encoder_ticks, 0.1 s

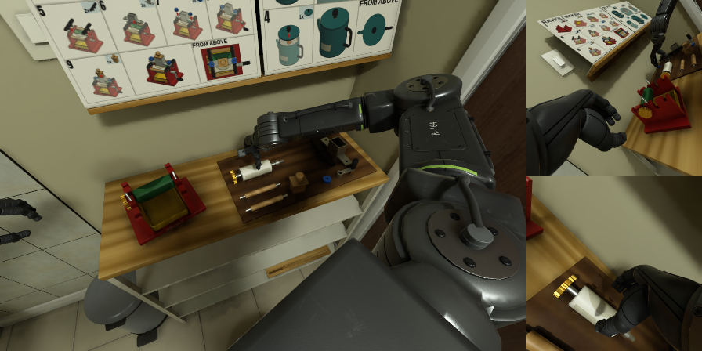R joints 85 68 -109 107 42 -53 76, 531 -335 90, 0 0 -100, 97 -24 0, 59, tips 12 4 104, 18 75 106, 3 75 105, -10 75 102, -23 76 91. L joints 75 62 -85 95 133 -30 -59, 568 183 199, 23 -39 -89, -45 77 -45, 20, tips 12 -23 104, 18 -56 105, 3 -55 105, -10 -56 102, -23 -58 92. Torso joints 740. Base. Head -38 50. Camera 115 -48 606, 51 -40 -76, -62 -79 0
3017,2816,811,3271,2524,1449,2909,59,12,4,104,18,75,106,3,75,105,-10,75,102,-23,76,91,2901,2752,1076,3129,3561,1702,1378,20,12,-23,104,18,-56,105,3,-55,105,-10,-56,102,-23,-58,92,740,0,0,2048,1615,2614

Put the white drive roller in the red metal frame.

3001,2809,808,3258,2509,1463,2921,59,13,4,104,18,76,106,3,76,105,-10,75,102,-23,76,91,2901,2751,1076,3128,3561,1702,1378,20,12,-23,104,18,-56,105,3,-55,105,-10,-57,102,-23,-59,92,740,0,0,2048,1617,2613
